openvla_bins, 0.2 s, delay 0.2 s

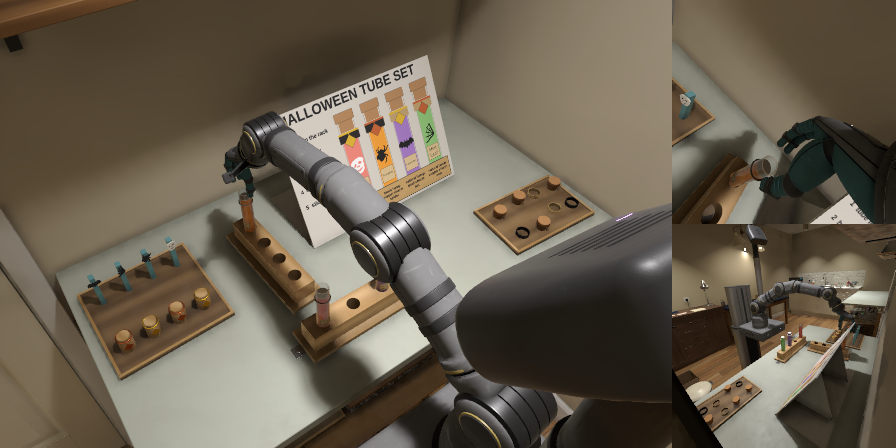R -187 -80 1125, 0 68 74, -58 -60 55, 44, tips 13 11 104, 20 67 105, 5 68 105. Base. Camera 960, 0 -67 -74

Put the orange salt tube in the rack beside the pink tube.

128 133 132 128 128 128 140 128 128 128 128 128 128 128 128 128 128 128 128
